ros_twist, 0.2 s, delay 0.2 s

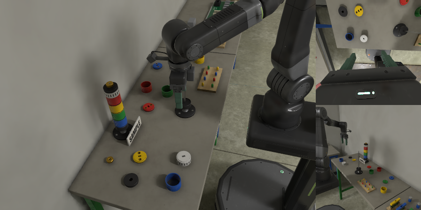R 404 229 320, 0 1 -100, 13 -99 -1, 78. Base. Camera 200 856 911, 31 -66 -69, -94 -34 -10

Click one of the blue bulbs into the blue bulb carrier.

twist: {linear: {x: 0.039, y: -0.216, z: 0.018}, angular: {x: -0.03, y: 0.02, z: -0.11}}
gripper: {position: 0.071}
cmd_vel: {linear: {x: 0.000, y: 0.000}, angular: {z: 0.00}}
